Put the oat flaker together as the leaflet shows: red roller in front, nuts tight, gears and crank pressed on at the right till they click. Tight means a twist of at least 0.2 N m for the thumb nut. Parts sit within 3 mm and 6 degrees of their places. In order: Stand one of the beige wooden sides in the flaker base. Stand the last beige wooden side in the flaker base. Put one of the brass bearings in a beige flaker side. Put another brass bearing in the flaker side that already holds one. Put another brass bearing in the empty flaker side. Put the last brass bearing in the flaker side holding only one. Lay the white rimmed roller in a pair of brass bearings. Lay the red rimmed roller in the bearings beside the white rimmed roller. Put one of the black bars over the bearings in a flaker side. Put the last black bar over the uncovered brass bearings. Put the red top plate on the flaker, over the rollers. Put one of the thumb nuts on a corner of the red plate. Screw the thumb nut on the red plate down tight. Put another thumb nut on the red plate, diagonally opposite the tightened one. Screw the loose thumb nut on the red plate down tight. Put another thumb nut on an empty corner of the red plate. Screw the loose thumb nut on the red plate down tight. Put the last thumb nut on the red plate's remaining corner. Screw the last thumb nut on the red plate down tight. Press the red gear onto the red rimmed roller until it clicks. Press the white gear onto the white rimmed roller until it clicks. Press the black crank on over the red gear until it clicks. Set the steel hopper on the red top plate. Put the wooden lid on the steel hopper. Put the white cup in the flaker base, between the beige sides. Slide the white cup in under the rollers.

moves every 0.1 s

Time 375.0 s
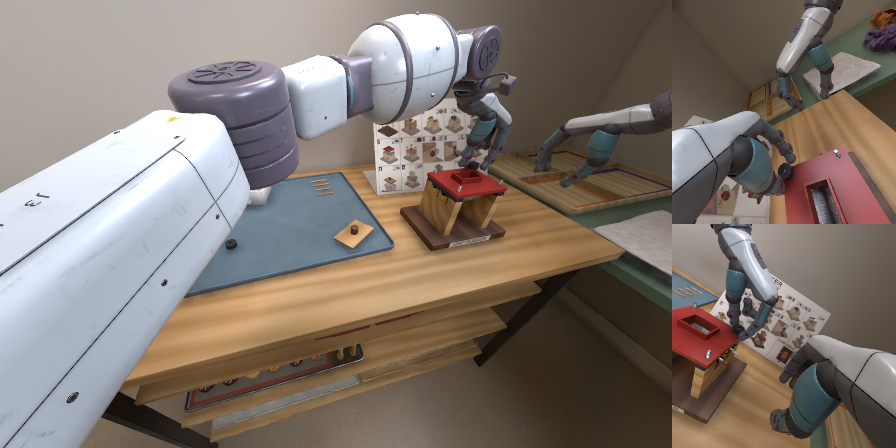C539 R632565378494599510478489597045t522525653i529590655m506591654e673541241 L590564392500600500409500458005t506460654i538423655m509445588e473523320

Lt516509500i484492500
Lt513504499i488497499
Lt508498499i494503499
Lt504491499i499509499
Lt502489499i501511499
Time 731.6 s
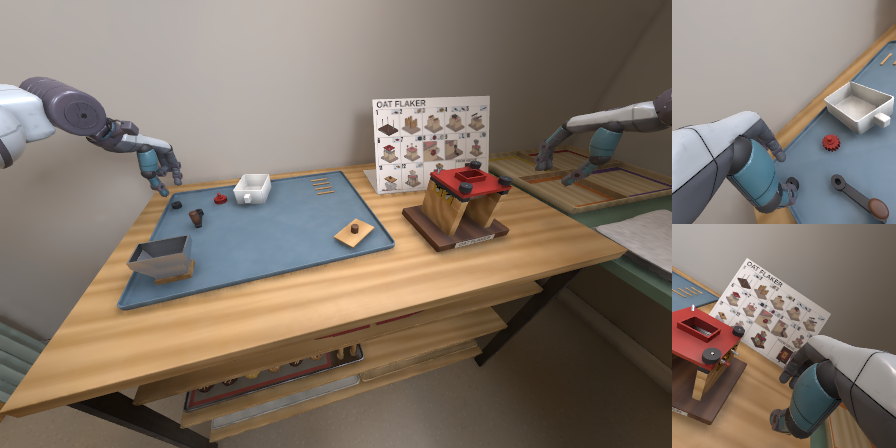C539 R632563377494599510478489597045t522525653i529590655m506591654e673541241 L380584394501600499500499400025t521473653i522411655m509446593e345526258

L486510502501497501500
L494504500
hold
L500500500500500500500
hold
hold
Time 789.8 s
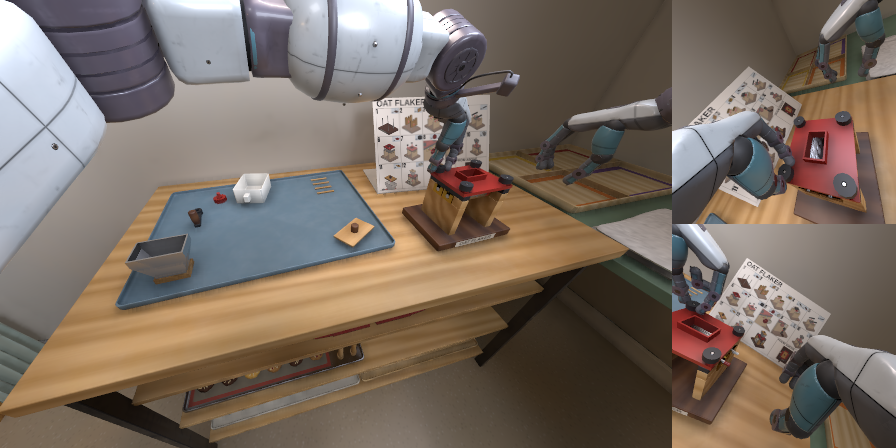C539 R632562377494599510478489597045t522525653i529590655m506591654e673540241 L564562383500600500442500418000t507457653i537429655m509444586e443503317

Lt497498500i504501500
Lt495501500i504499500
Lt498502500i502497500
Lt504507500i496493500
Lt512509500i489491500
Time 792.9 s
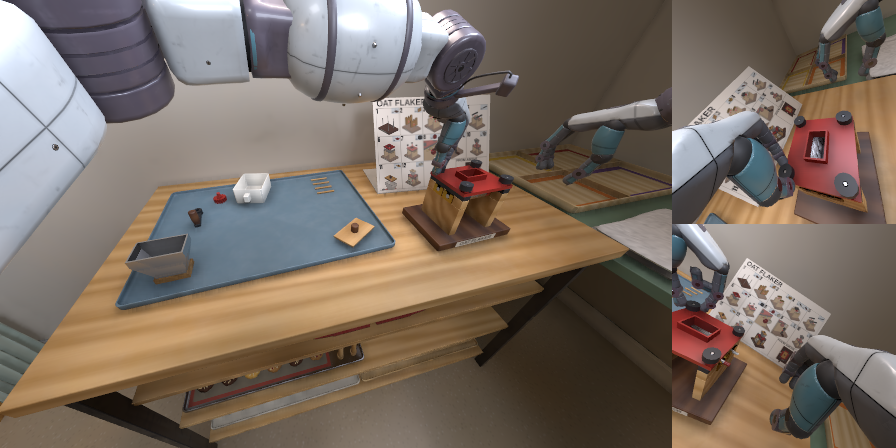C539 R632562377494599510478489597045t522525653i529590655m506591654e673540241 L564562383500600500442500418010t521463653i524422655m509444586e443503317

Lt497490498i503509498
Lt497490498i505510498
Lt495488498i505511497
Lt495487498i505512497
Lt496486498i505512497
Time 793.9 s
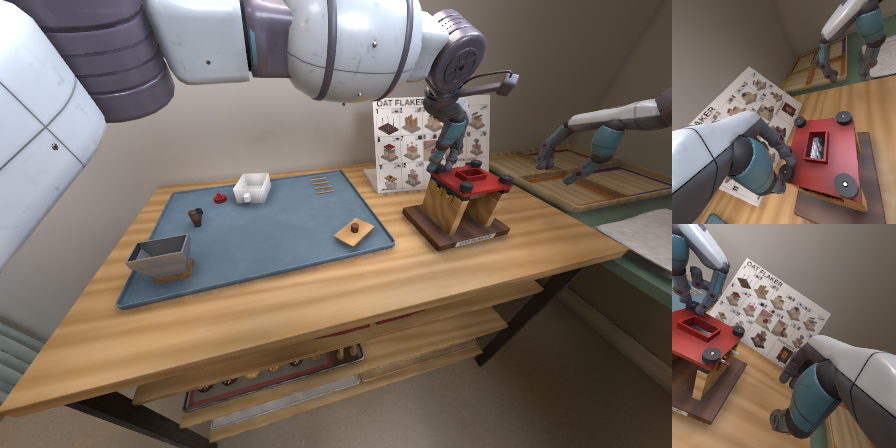C539 R632562377494599510478489597045t522525653i529590655m506591654e673540241 L564562383500600500442500418000t505457653i539429656m509444586e443503317

Lt499503500i501496500
Lt505508500i494492500
Lt513509500i488491500
Lt516508500i485493500
Lt512503500i489498500
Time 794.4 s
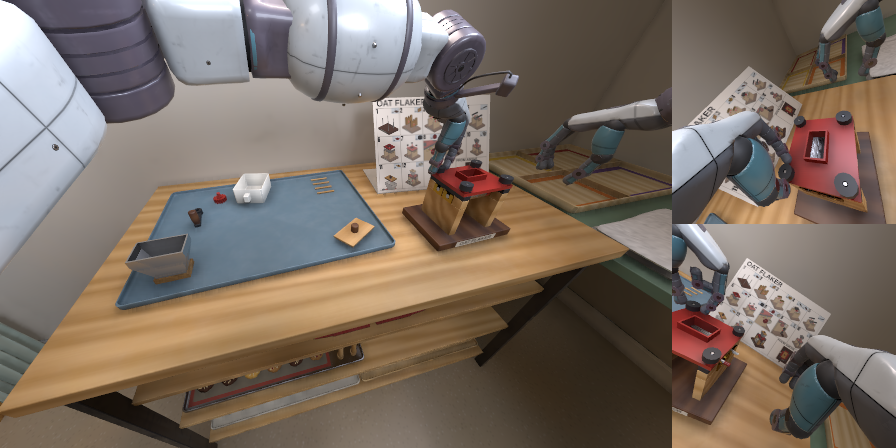C539 R632562377494599510478489597045t522525653i529590655m506591654e673540241 L564562383500600500442500418013t515465653i530419655m509444586e443503317

Lt506497499i494504499
Lt503491498i499510498
Lt502489498i501511498
Lt499490498
Lt498490499i503509498
Lt497490499i504510498
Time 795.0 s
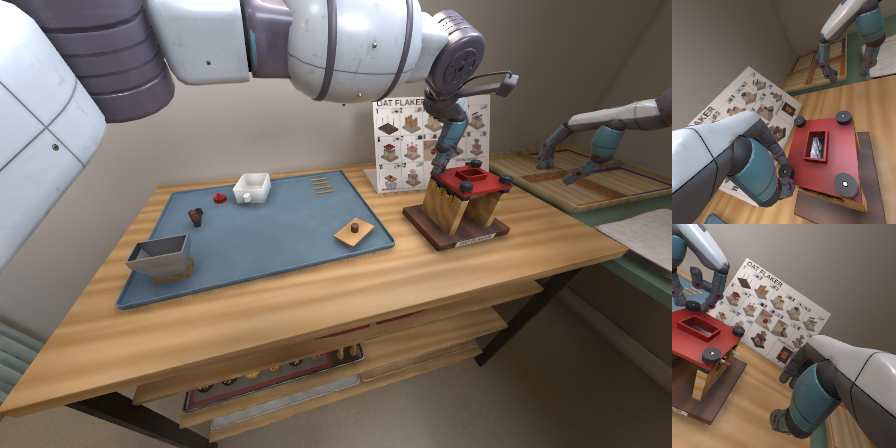C539 R632562377494599510478489597045t522525653i529590655m506591654e673540241 L564562383500600500442500418010t520463653i524422655m509444586e443503317

Lt495489498i505511497
Lt495488498i505512497
Lt495487498i505512497
Lt497486498i504513497
Lt499486498i503513497
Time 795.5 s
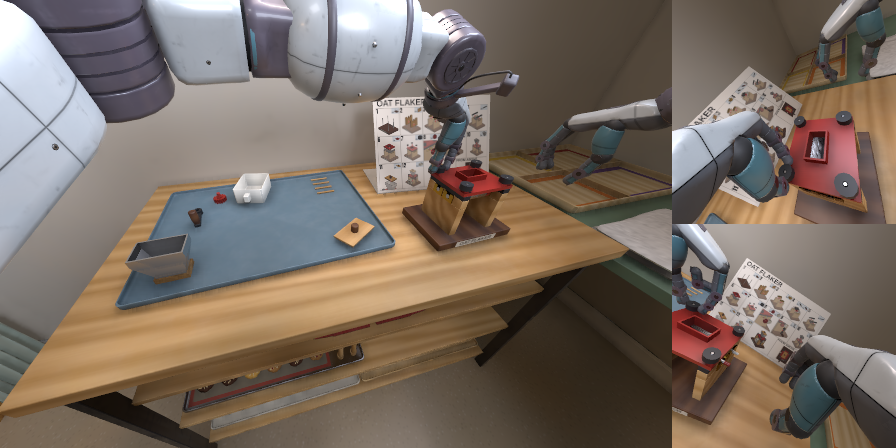C539 R632562377494599510478489597045t522525653i529590655m506591654e673540241 L564562383500600500442500418004t510460653i534426655m509444586e443503317

hold
Lt496498500i503502500
Lt495500500i504499500
Lt497502500i503498500
Lt503506500i498494500
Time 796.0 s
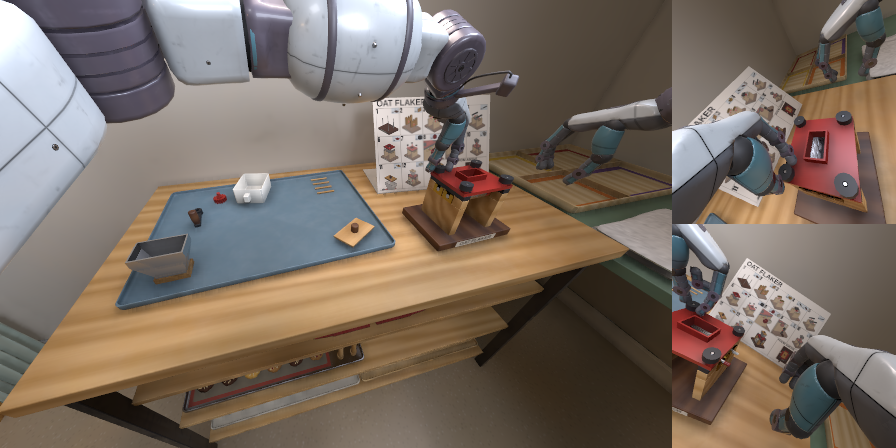C539 R632562377494599510478489597045t522525653i529590655m506591654e673540241 L564562383500600500442500418001t503457653i541428655m509444586e442503317

Lt510509500i490491500
Lt515509500i485492500
Lt514505500i487496500
Lt508499499i492502499
Lt504493499i498508499
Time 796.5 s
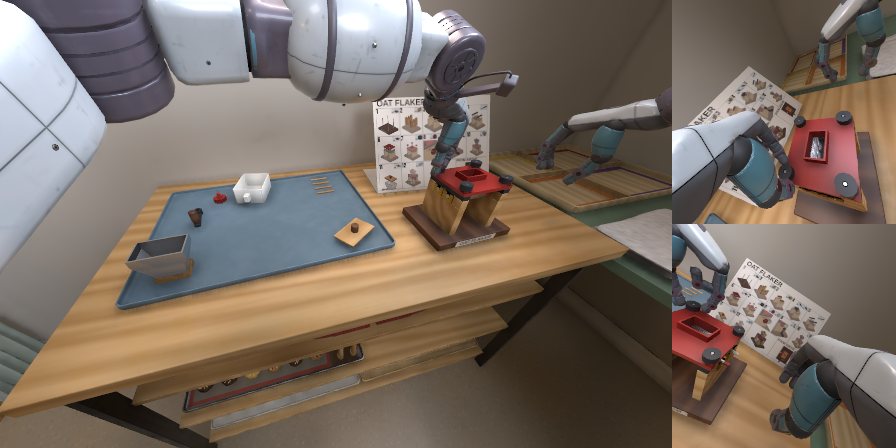C539 R632562377494599510478489597045t522525653i529590655m506591654e673540241 L564562383500600500442500418014t520466653i524419655m509444586e443503317

Lt502489498i500511498
Lt499490498i501510498
Li502510497
Lt498490498i504510497
Lt496489498i505510497
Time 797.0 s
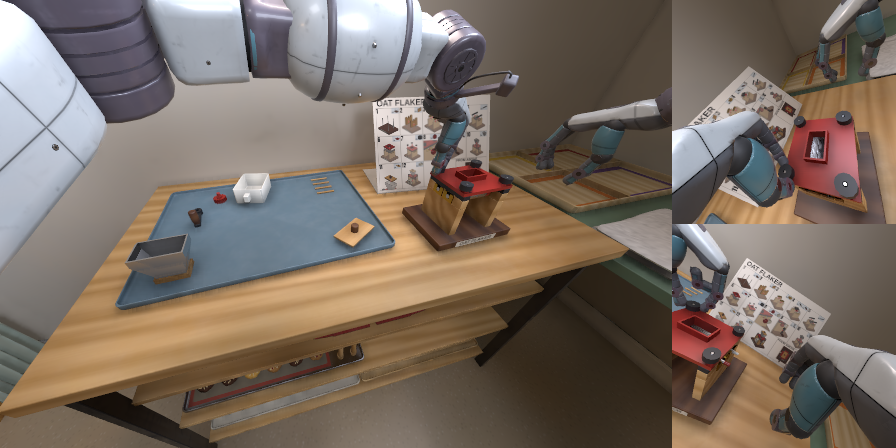C539 R632562377494599510478489597045t522525653i529590655m506591654e673540241 L564562383500600500442500418010t520464653i525423655m509444586e442503317

Lt495488499i506511498
Lt495487499i505512498
Lt496486498i504513497
L500501500t498486498i503513497
Lt500486498i501513497
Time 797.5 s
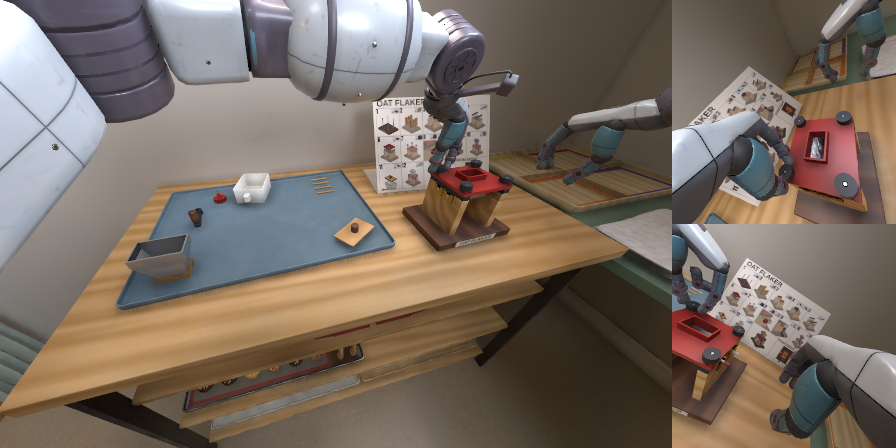C539 R632562377494599510478489597045t522525653i529590655m506591654e673540241 L564562383500600500442500418003t509458653i536427655m509444586e443503317

Lt497496500i503503500
Lt496500500i504500500
Lt496501500i504499500
Lt500504500i500496500
Lt507508500i493492500
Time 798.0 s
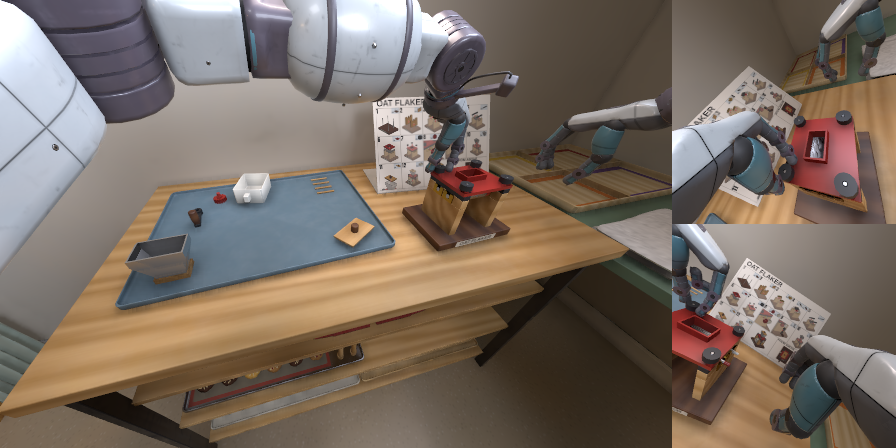C539 R632562377494599510478489597045t522525653i529590655m506591654e673540241 L564562383500600500442500418002t503458653i541427656m509444586e442503317

Lt514509500i486491500
Lt515508500i485493500
Lt511502499i490499499
Lt506495499i496506499
Lt503490498i500511498
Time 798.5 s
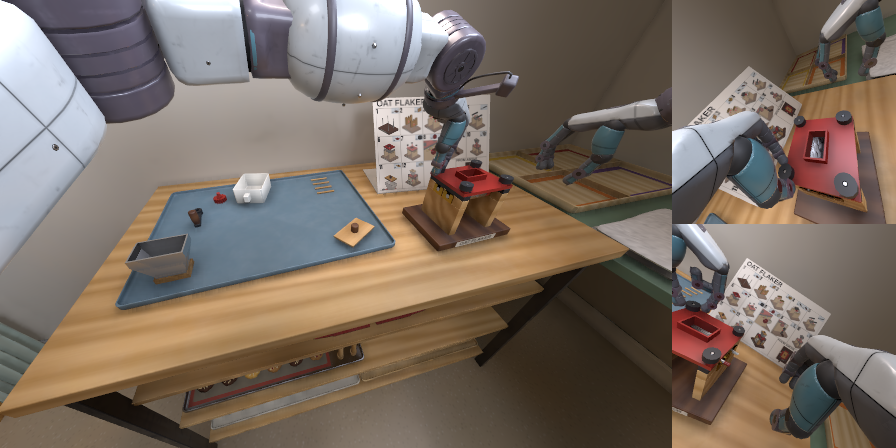C539 R632562377494599510478489597045t522525653i529590655m506591654e673540241 L564562383500600500442500418013t521465653i524420655m509444586e442503317

Lt499489498i501511498
hold
Lt498490498i503510497
Lt497490498i504510497
Lt496489498i506511497
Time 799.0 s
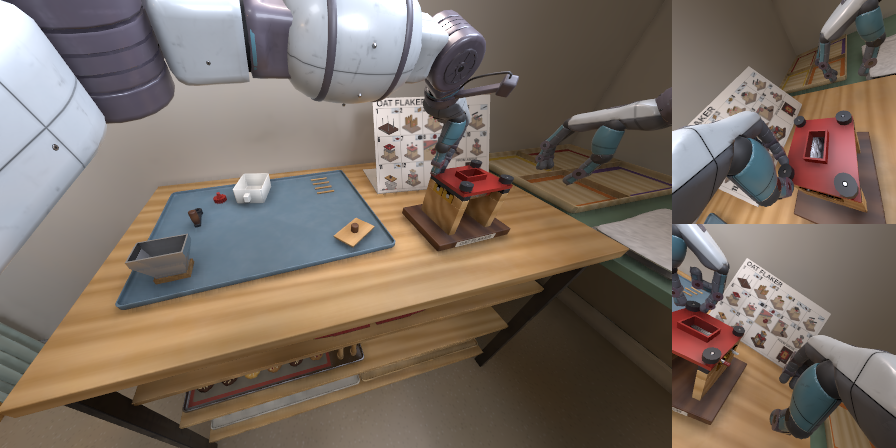C539 R632562377494599510478489597045t522525653i529590655m506591654e673540241 L564562383500600500442500418009t518463653i527423655m509444586e442503317

Lt495488498i506512497
Lt495486499i505513498
Lt496486499i503513498
Lt499486498i502513497
Lt496495499i503504499
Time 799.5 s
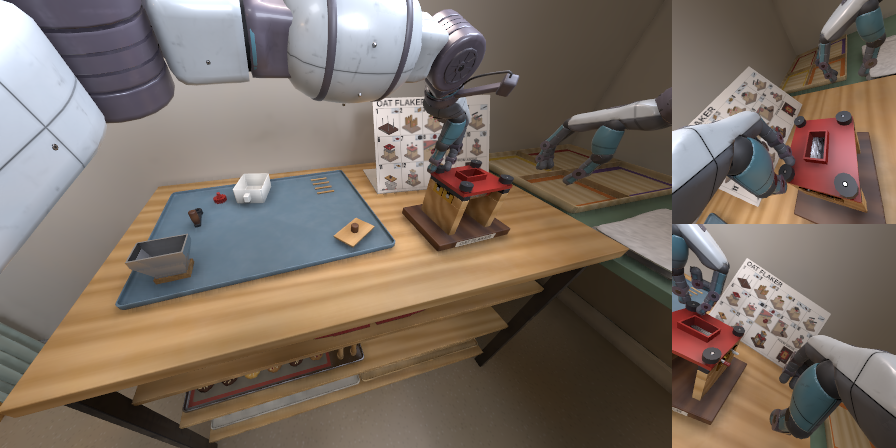C539 R632562377494599510478489597045t522525653i529590655m506591654e673540241 L564562383500600500442500418001t507457653i537428656m509444586e442503317

Lt496498499i503501499
Lt495501500i504499500
Lt498503500i502497500
Lt504507500i496494500
Lt512509500i489491500
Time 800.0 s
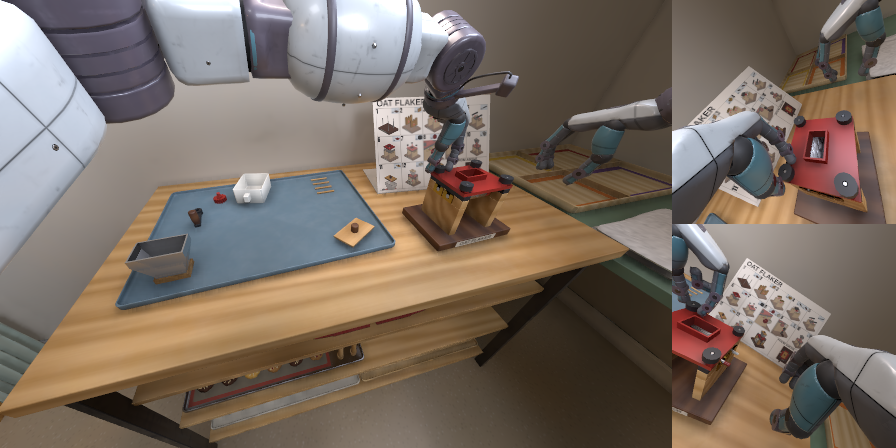C539 R632562377494599510478489597045t522525653i529590655m506591654e673540241 L564562383500600500442500418006t506461653i538424655m509444586e442503317

Lt516508500i485492500
Lt513504500i488497500
Lt508498499i494503499
Lt503492499i498509499
Lt502489498i500511498
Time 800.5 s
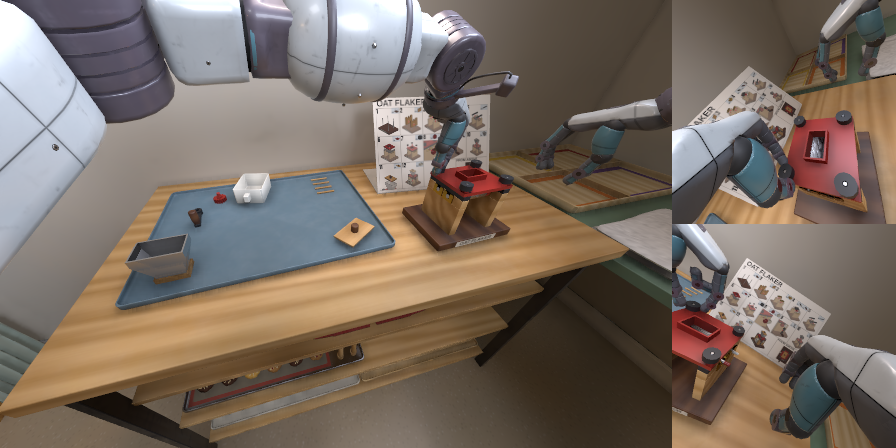C539 R632562377494599510478489597045t522525653i529590655m506591654e673540241 L564562383500600500442500418011t521464653i524422655m509444586e442503317

Lt499490499i501510498
hold
Lt498490498i504510497
Lt497490498i505510498
Lt495489498i505511498
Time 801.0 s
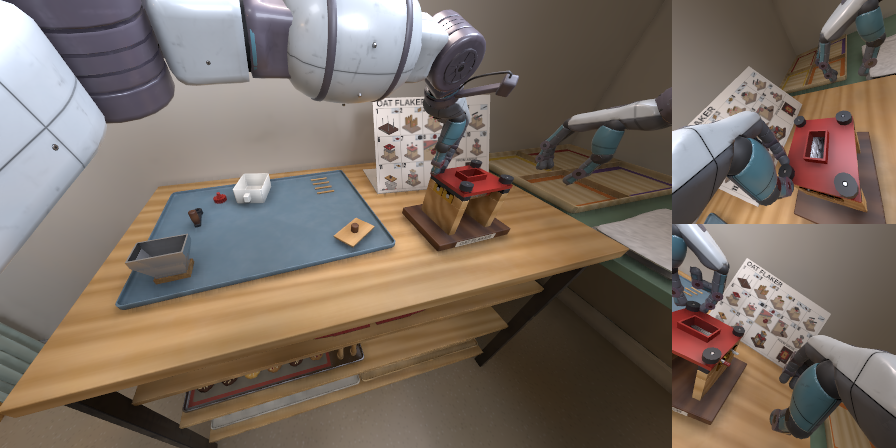C539 R632562377494599510478489597045t522525653i529590655m506591654e673540241 L564562383500600500442500418009t518463653i528423655m509444586e443503317

Lt495488498i504511497
Lt496488498i503512497
Lt498488498i503512497
Lt500488498
Lt497498500i503502500
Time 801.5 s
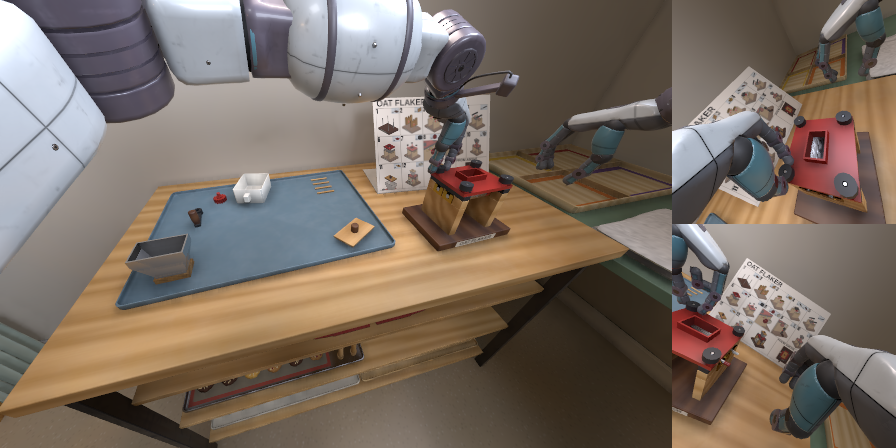C539 R632562377494599510478489597045t522525653i529590655m506591654e673540241 L564562383500600500442500418004t509459653i535426656m509444586e443503317

Lt496501500i504499500
Lt497503500i503498499
Lt502505500i499496499
Lt508506500i493494500
L500500500t512506500i488494500
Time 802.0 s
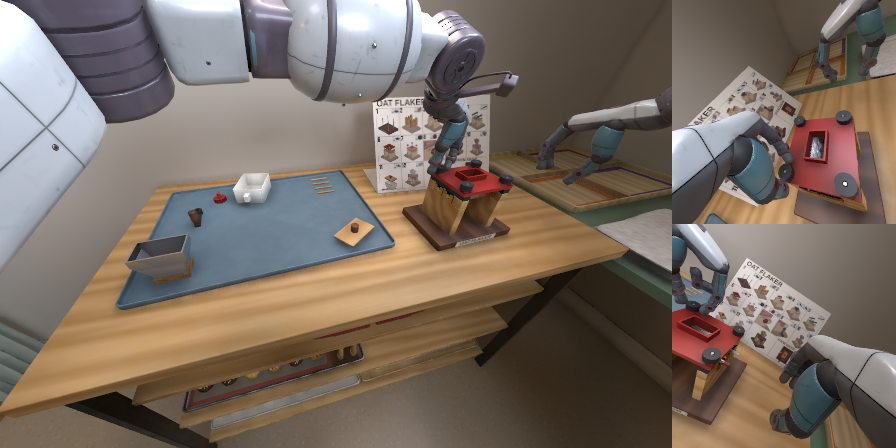C539 R632562377494599510478489597045t522525653i529590655m506591654e673540241 L564562383500600500442500418012t512464654i533421655m509444586e442503317

Lt511504500i488496500
Lt507499499i493501499
Lt504493499i498507499
Lt502489498i500511498
Lt500490498i501511498
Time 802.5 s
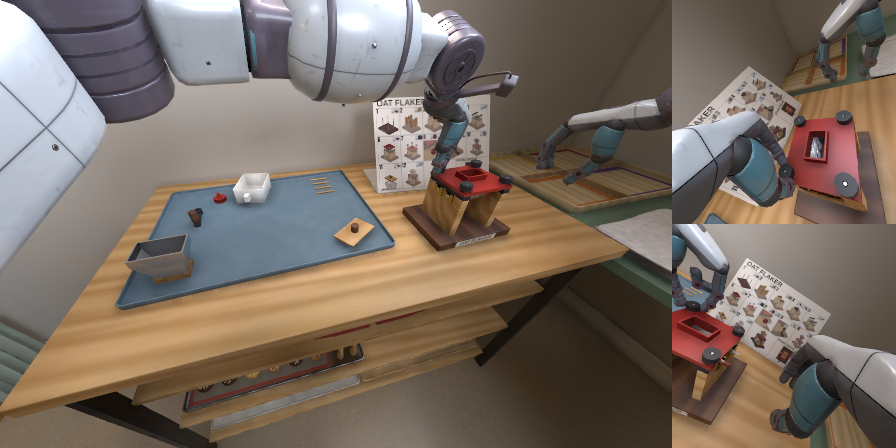C539 R632562377494599510478489597045t522525653i529590655m506591654e673540241 L564562383500600500442500418010t521463653i523423655m509444586e442503317

Lt499491498
Li502509498
Lt499491498
Li503509498
Lt499490498
Lt499490498i503509498
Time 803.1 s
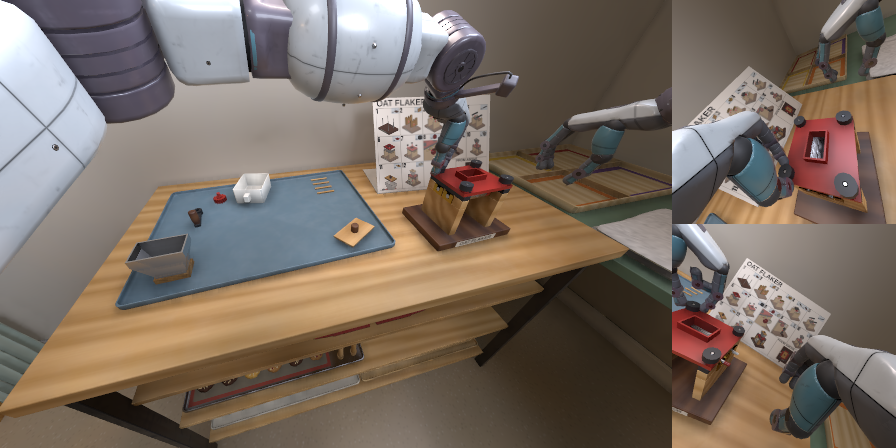C539 R632562377494599510478489597045t522525653i529590655m506591654e673540241 L564562383500600500442500418009t519463653i526423655m509444586e442503317

Lt498490498
hold
Lt499500500i501500500
Lt499503500i502498500
Lt499504500i502496500
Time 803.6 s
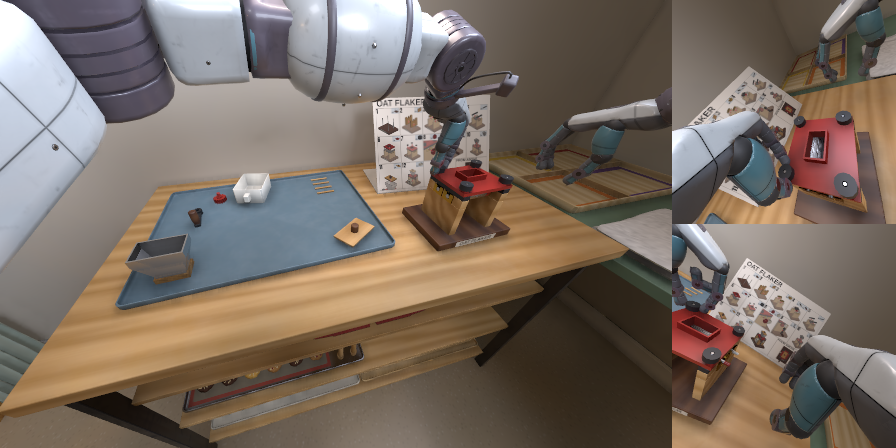C539 R632562377494599510478489597045t522525653i529590655m506591654e673540241 L564562383500600500442500418011t516464653i528422655m509444586e442503317

Li500497500
Lt502502500i498497500
Lt504502500i496498500
Lt505501500i495499500
Lt504499500i497502500
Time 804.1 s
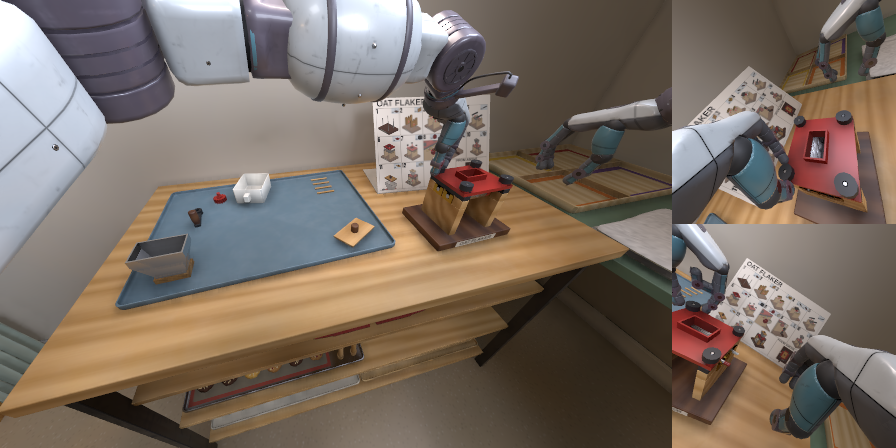C539 R632562377494599510478489597045t522525653i529590655m506591654e673540241 L564562383500600500442500418016t519467653i525418655m509444586e442503317

Lt502494499i498506499
Lt501490498i500510498
Lt501489498i501511498
Lt499490498
Li502510498
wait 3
Lt499490498
Li502510497
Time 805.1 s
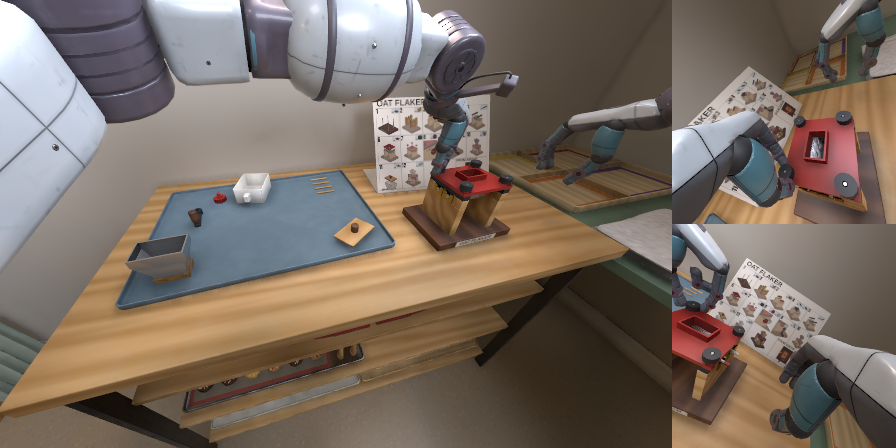C539 R632562377494599510478489597045t522525653i529590655m506591654e673540241 L564562383500600500442500418010t520464653i524422655m509444586e442503317

hold
hold
Lt501493499i501506498
Lt500500499i501500499
Lt499504500i501496500
hold
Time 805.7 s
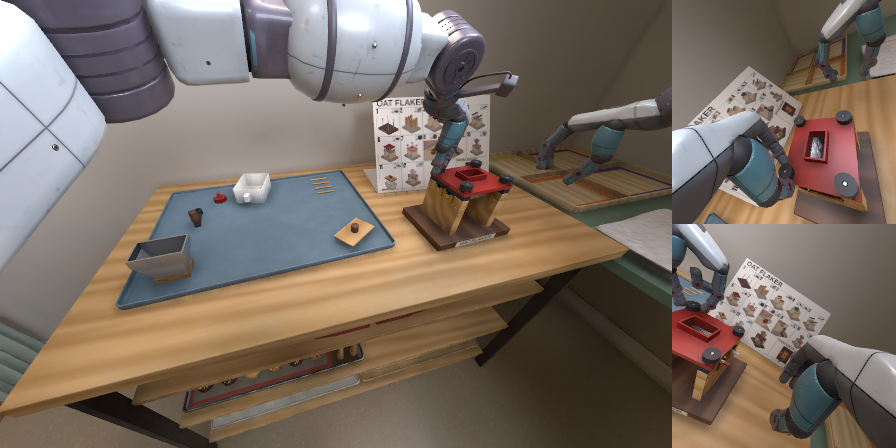C539 R632562377494599510478489597045t522525653i529590655m506591654e673540241 L564562383500600500442500418013t520465653i526420655m509444586e443503317

Lt500503500i499498500
Lt501501500
Lt502501500i498499500
Lt499500500i501500500
Lt500499500i500499500m500501503
Lt501499500i499499500m499501506
Li498499500
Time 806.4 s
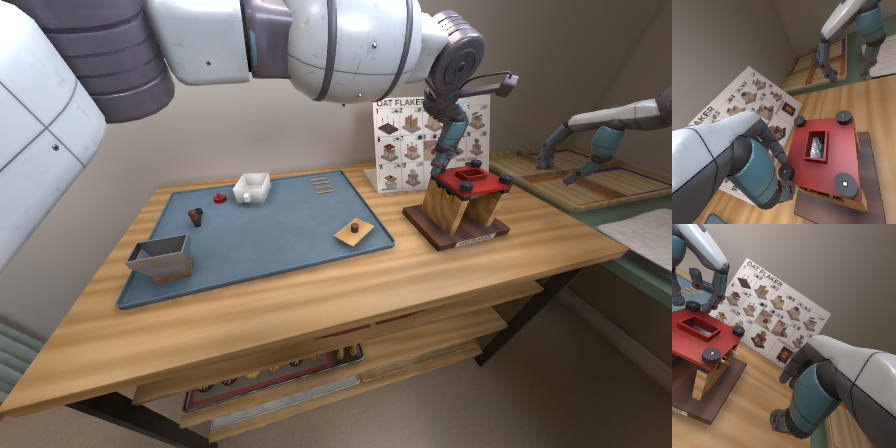C539 R632562377494599510478489597045t522525653i529590655m506591654e673540241 L564562383500600500442500418015t520467653i524418655m509445589e442503317

Lt502497500i499503500m500501504
Lt501495500i500505500
Li500505500
Lt500501500i500505500
Lt500497499i500503499m500500499
Lt501493498i501507498m500500496
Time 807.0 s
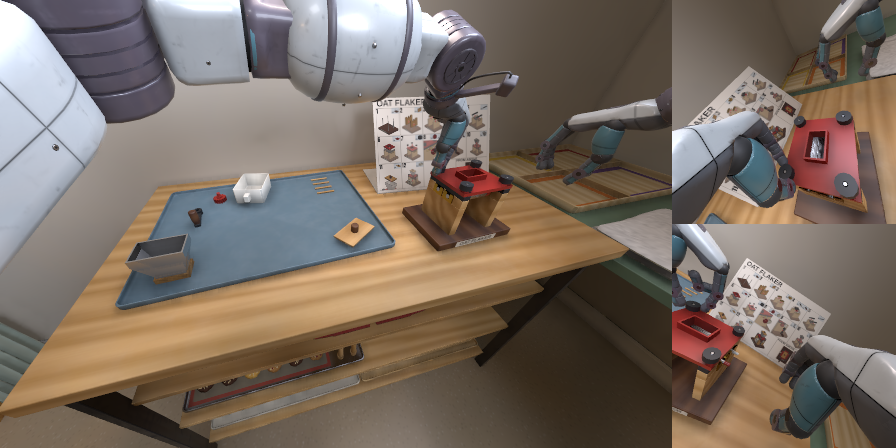C539 R632562377494599510478489597045t522525653i529590655m506591654e673540241 L564562383500600500442500418011t521465653i523421655m509446593e442503317

Li501505498
Li501506499m500500496
Lm500500496
Lm500500496
Li501507498m500500496
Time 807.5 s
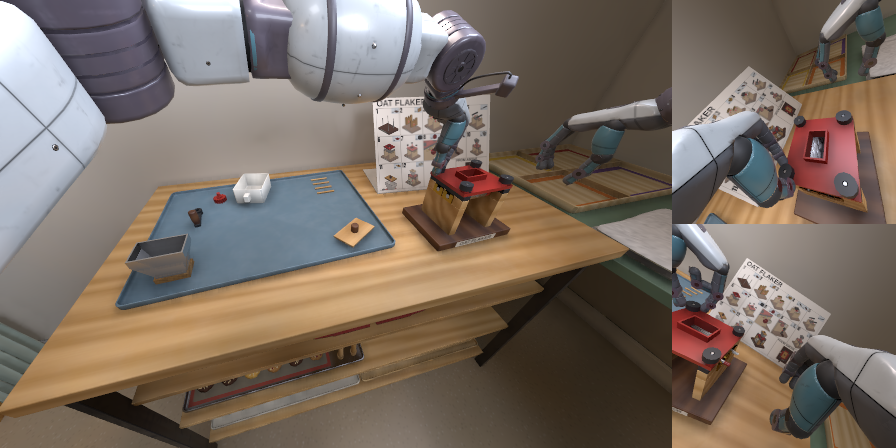C539 R632562377494599510478489597045t522525653i529590655m506591654e673540241 L564562383500600500442500418010t521464653i524421655m509446586e442503317

hold
Lm500500496
Lt501493499m500500496
hold
Lm500499498
hold
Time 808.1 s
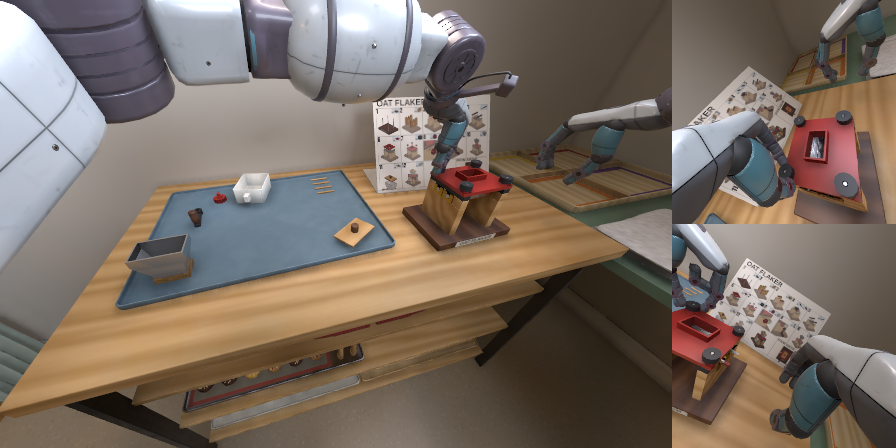C539 R632562377494599510478489597045t522525653i529590655m506591654e673540241 L564562383500600500442500418010t521464653i524422655m509446580e442503317

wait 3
Lt501496499i501504499m500500501
Lt500504500i500496500m500500503
Lt500505500i500495500m500500504
hold
Lm500500503
hold
Lt500499500i500501500m500500502
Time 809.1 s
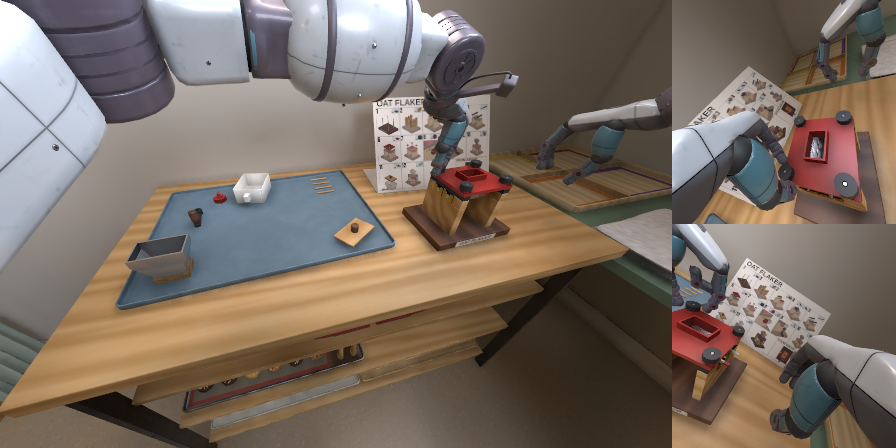C539 R632562377494599510478489597045t522525653i529590655m506591654e673540241 L564562383500600500442500418018t521469653i524417655m509445585e442503317

Lt500496500i500504500m500500502
Lt501491499i501509499
Lt501488498i501512498
Lt498490498i501510498m500500501
Li502509498
Lt497491498i504509498
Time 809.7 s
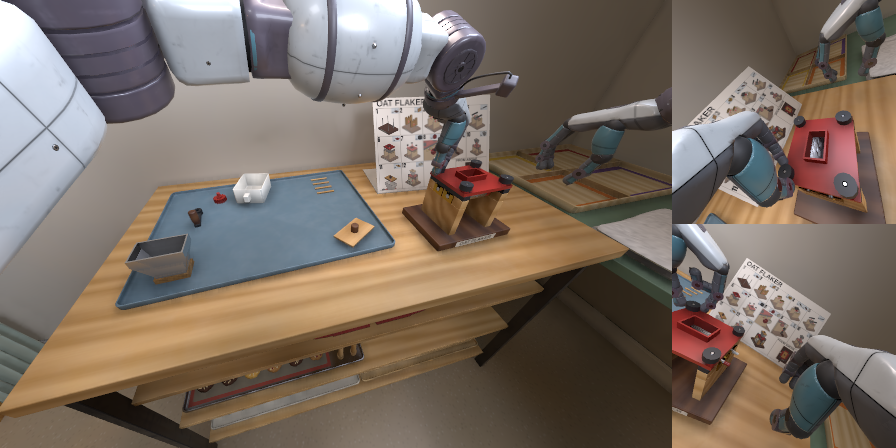C539 R632562377494599510478489597045t522525653i529590655m506591654e673540241 L564562383500600500442500418010t520464653i525422655m509445587e442503317

Lt496490499i505510498m500500501
Lt495489499i506510498
Lt494487498i505511497
Lt495486498i505512497
Lt497486498i503513497
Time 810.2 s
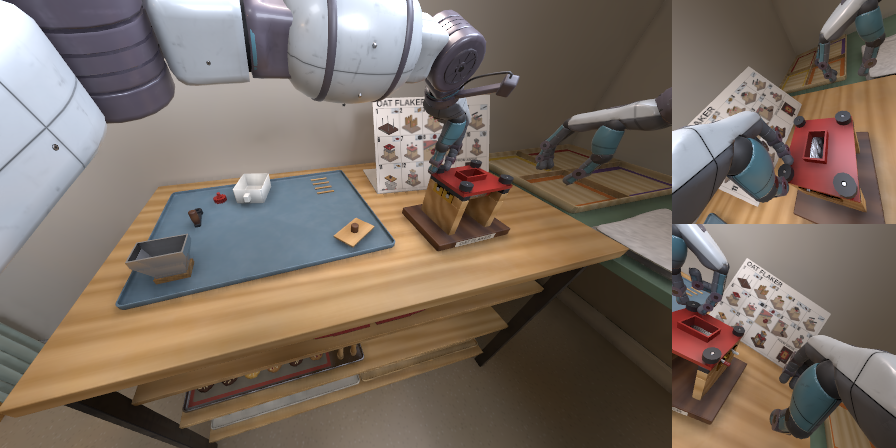C539 R632562377494599510478489597045t522525653i529590655m506591654e673540241 L564562383500600500442500418003t509459653i536426655m509445588e442503317

Lt499487499i501512498
Lt496497500i503502500
Lt495501500i504499500
Lt495502500i504497500
Lt500505500i500495500
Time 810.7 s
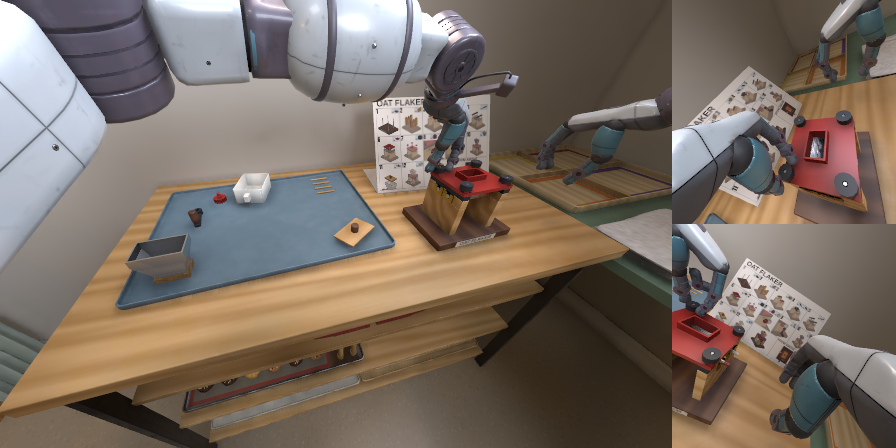C539 R632562377494599510478489597045t522525653i529590655m506591654e673540241 L564562383500600500442500418002t502458653i542427655m509445588e443503317

Lt508508500i493491500
Lt515510500i486491500
Lt516508500i485493500
Lt511503499i490499499
Lt506495499i496506499
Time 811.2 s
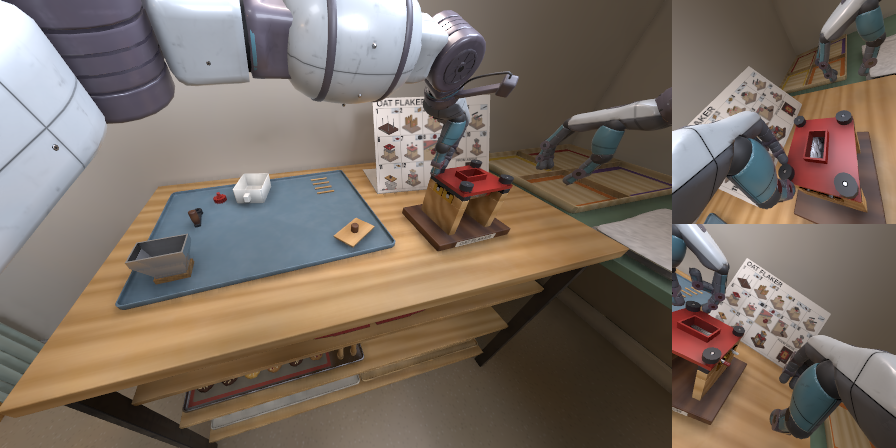C539 R632562377494599510478489597045t522525653i529590655m506591654e673540241 L564562383500600500442500418015t520467653i525418655m509445588e442503317

Lt502490498i499510498
Lt500489498i501511498
Lt499491499
Lt498491499i503508499
Lt496491498i504509498
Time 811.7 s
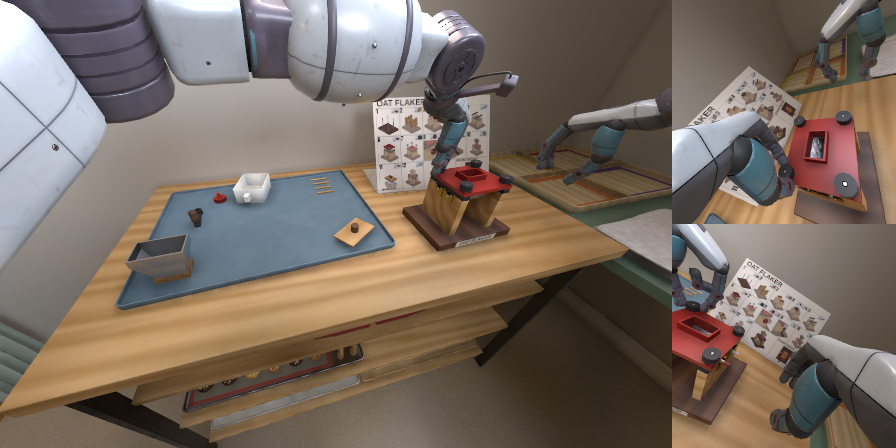C539 R632562377494599510478489597045t522525653i529590655m506591654e673540241 L564562383500600500442500418009t519463653i525422655m509445588e442503317

Lt495490498i506510498
Lt495489498i506511497
Lt495488499i505511498
Lt497487499i504511498
Lt498487499i502511498
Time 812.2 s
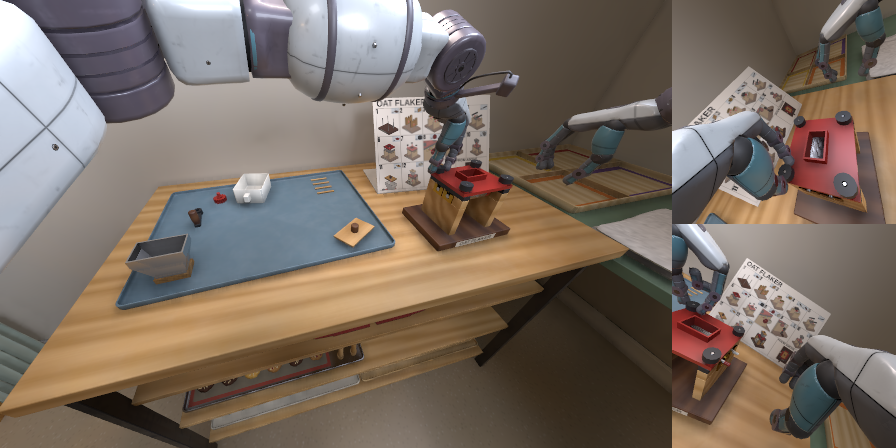C539 R632562377494599510478489597045t522525653i529590655m506591654e673540241 L564562383500600500442500418001t509458654i536428655m509445588e443503317

Lt496496500i504503500
Lt495499500i503500500
Lt495502500i505498500
Lt498504500i502496500
Lt504508500i496492500
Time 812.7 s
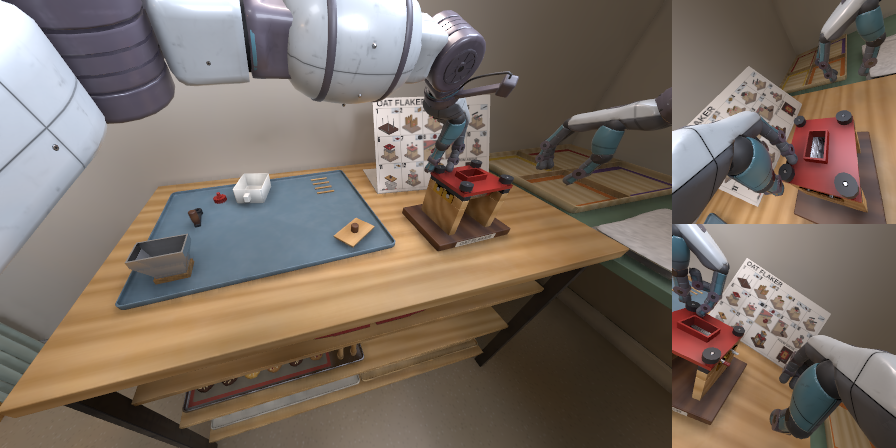C539 R632562377494599510478489597045t522525653i529590655m506591654e673540241 L564562383500600500442500418003t502459654i542426655m509445588e442503317

Lt512510500i488491500
Lt516509500i484492500
Lt514505499i488497499
Lt508498499i493503499
Lt504491499i498509499
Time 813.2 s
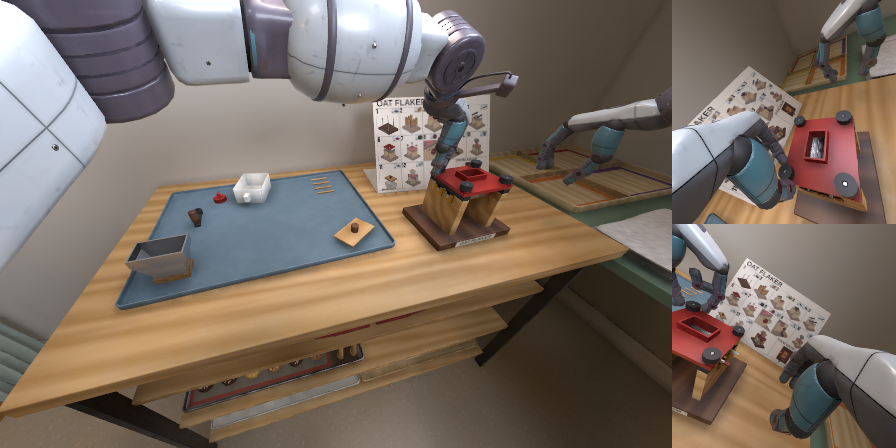C539 R632562377494599510478489597045t522525653i529590655m506591654e673540241 L564562383500600500442500418013t521466653i524420654m509445588e442503317

Lt502489499i500511499
Lt499491498i501509498
Lt498492498i503508498
Lt496491498i504509498
Lt495490498i505509498
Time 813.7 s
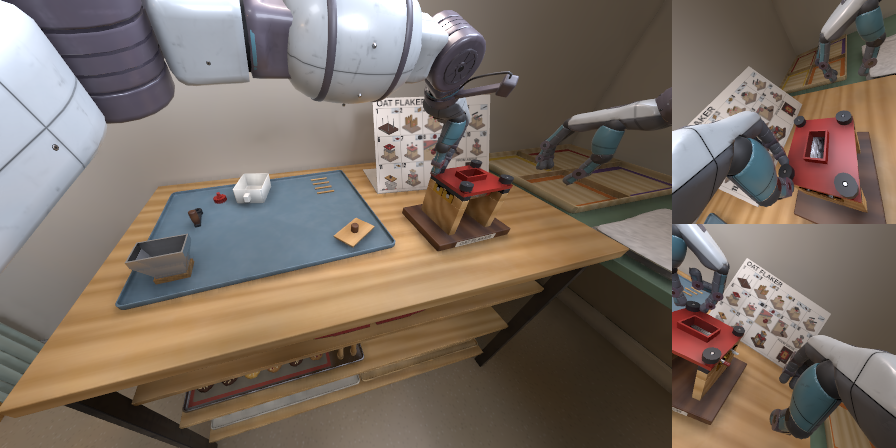C539 R632562377494599510478489597045t522525653i529590655m506591654e673540241 L564562383500600500442500418009t518463653i527423655m509445588e442503317

Lt495489499i506510498
Lt495488499i506511498
Lt496487499i505512498
Lt498487498i503512497
Lt499488498i500511497
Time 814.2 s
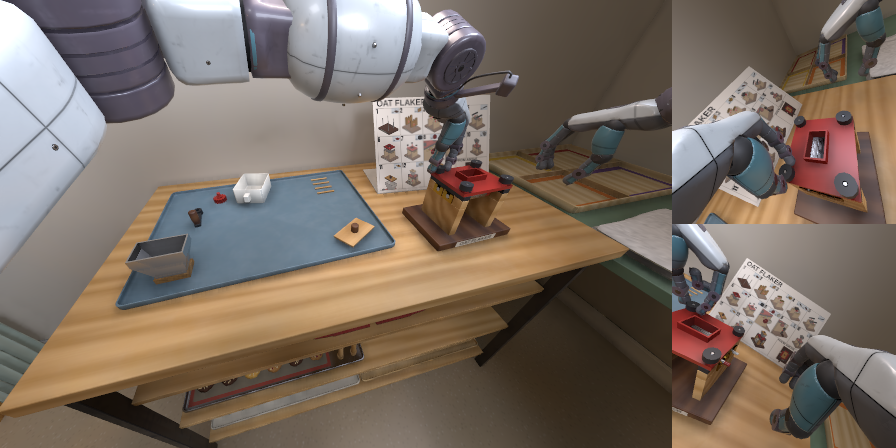C539 R632562377494599510478489597045t522525653i529590655m506591654e673540241 L564562383500600500442500418000t508457653i538428655m509445588e442503317

Lt496498500i503502500
Lt494501500i504499500
Lt496503500i504497500
L500501500t501506500i499494500
Lt509509500i491491500
